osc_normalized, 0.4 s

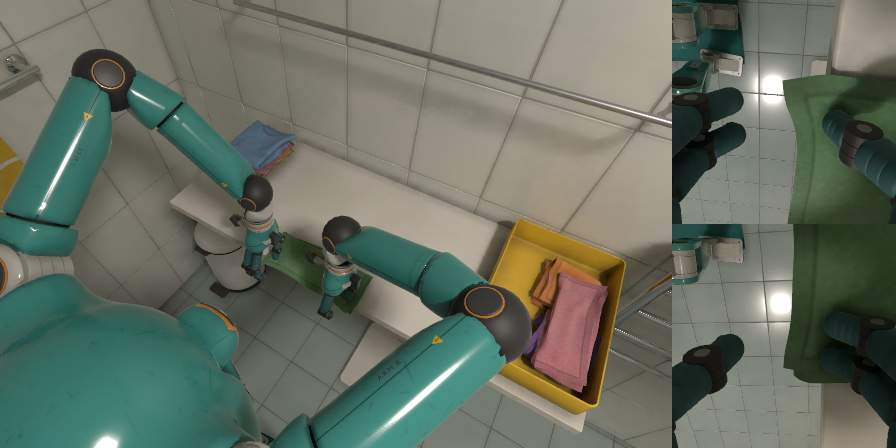R 396 -80 881, -10 0 -100, 99 6 -10, 46, tips 0 -32 145, 12 31 147, -12 30 146. L 383 119 881, -9 0 -100, 99 6 -9, 45, tips 0 32 146, 12 -31 147, -12 -31 147. Base. Camera 97 -316 1667, 48 37 -79, 59 -81 -2

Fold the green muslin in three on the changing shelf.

[-0.008, -0.005, -0.040, 0.024, -0.348, 0.004, 0.33, 0.000, -0.005, 0.000, 0.000, 0.000, 0.000, 0.000, 0.001, 0.004, -0.003, -0.005, -0.045, 0.012, -0.342, -0.002, 0.33, 0.000, -0.008, -0.002, 0.000, 0.015, 0.000, 0.000, 0.006, 0.000, 0.000, 0.000, 0.000]
